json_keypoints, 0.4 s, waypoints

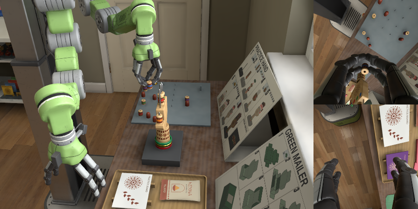R 200 -564 134, 0 1 -100, 98 -20 -1, 126, tips 18 -74 147, 18 74 147, -18 74 147, -18 -74 147. L 332 -110 206, 0 0 -100, 84 54 0, 0, tips 18 5 146, 18 -6 146, -18 -16 146, -18 13 146. Base. Camera 533 -1164 771, -14 84 -53, 99 13 -5
{"right": {"points": [200.7, -565.3, 254.5, 128.8, -549.4, 134.8, 271.9, -578.9, 134.1], "thumb": [18.4, -73.8, 146.7], "index": [18.4, 73.7, 146.7], "middle": [-18.4, 73.7, 146.7], "ring": [-18.4, -73.7, 146.7]}, "left": {"points": [331.9, -110.8, 326.3, 339.9, -104.8, 206.3, 323.1, -115.6, 206.3], "thumb": [18.3, 5.2, 145.8], "index": [18.4, -6.2, 145.9], "middle": [-18.4, -16.2, 146.4], "ring": [-18.4, 12.6, 145.9]}, "base": [0.0, 0.0, 0.000]}

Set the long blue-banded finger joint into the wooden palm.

{"right": {"points": [200.9, -565.5, 254.4, 129.0, -549.5, 134.8, 272.1, -579.0, 134.0], "index": [18.4, 73.6, 146.7], "middle": [-18.4, 73.6, 146.7]}, "left": {"points": [396.6, -199.9, 416.2, 406.4, -199.0, 296.2, 386.4, -200.5, 296.2], "thumb": [18.3, -1.7, 142.5], "index": [18.4, 4.5, 140.8], "middle": [-18.4, -3.0, 141.7], "ring": [-18.4, 0.4, 140.5]}}
